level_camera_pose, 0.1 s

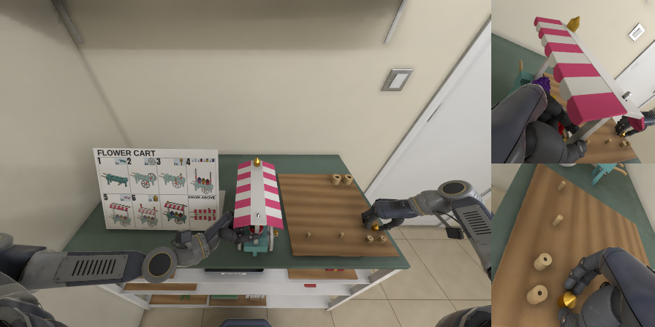R 470 583 315, 0 100 0, -94 0 34, 25, tips 16 29 123, 23 68 125, 6 68 125, -10 40 65, -21 39 59. L 26 451 230, 96 26 -8, -8 0 -100, 0, tips 16 -34 124, 16 -55 126, 7 -45 63, -10 -43 56, -22 -42 51. Base. Head 0 41. Camera 607, 0 66 75, 100 0 0
R617646329500600500406500534025t500500500i500500500m500500500r500500500l500500500 L507613307596526492492500400000t500500500i500500500m500500500r500500500l500500500 B500500500 E500500

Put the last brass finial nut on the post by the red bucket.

R617646329500600500406500534036t500493501i500504500m500504501r500500501l500500501 Lt500483494i503516493l501500500
